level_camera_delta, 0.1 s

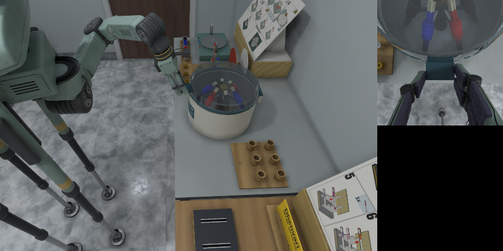R -22 556 666, 37 93 3, 5 1 -100, 50. Base. Camera 732, 1 77 64, 100 -1 0

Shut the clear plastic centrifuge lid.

R500504498499501502495 B500500500
